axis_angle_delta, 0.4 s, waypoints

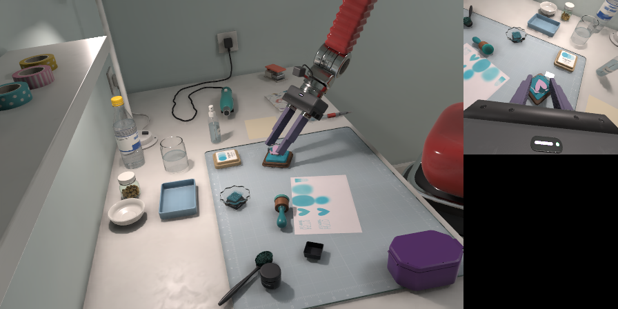R 510 295 51, 32 62 -72, 89 -46 0, 46. Camera -9 1098 598, 56 -66 -50, -80 -59 -12

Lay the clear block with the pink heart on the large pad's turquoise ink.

position: 0.0 0.0 -0.3; rotation: -0.85 0.33 0.41 0.1; gripper: 3.6
